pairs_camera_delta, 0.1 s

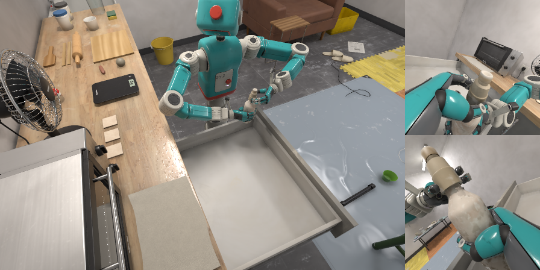R 217 -114 929, 80 -46 39, 60 56 -58, 16, tips 13 14 79, 15 45 81, 1 36 80, -8 40 80, -18 48 72. L 200 -150 865, -97 17 16, -3 -77 64, 24, tips 10 -14 82, 16 -47 83, 4 -48 82, -6 -27 42, -14 -26 39. Camera 1588, -6 -63 -77

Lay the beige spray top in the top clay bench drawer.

R: position x=+0 y=+0 z=+0 grip=-15 thumb thumb_x=+3 thumb_y=+38 thumb_z=-21 index index_x=-2 index_y=-23 index_z=-9 middle middle_x=+2 middle_y=-9 middle_z=-4 ring ring_x=+1 ring_y=-4 ring_z=-1 little little_x=+1 little_y=-3 little_z=+0 | L: position x=+1 y=-4 z=-4 grip=-17 thumb thumb_x=+2 thumb_y=-18 thumb_z=-5 index index_x=-1 index_y=+8 index_z=-2 middle middle_x=+0 middle_y=+9 middle_z=-3 ring ring_x=+0 ring_y=+0 ring_z=-1 little little_x=+0 little_y=+0 little_z=-2
